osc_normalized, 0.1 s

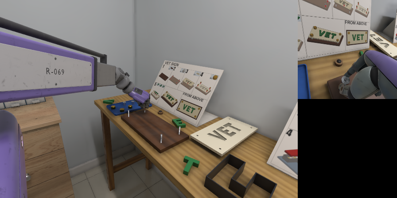R 647 378 56, 30 23 -93, 64 -77 2, 0, tips 16 35 123, 15 65 123, 7 32 73, -8 30 66, -17 31 58. Base. Camera 186 -230 391, 59 73 -36, 78 -62 2

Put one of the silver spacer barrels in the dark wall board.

[-0.001, 0.000, -0.022, 0.000, 0.000, 0.000, 1.00, 0.000, -0.023, 0.009, -0.005, 0.016, 0.006, 0.000, 0.000, 0.000, 0.006, 0.001, -0.003, 0.000, 0.000, 0.000, 0.000, 0.000, 0.000]
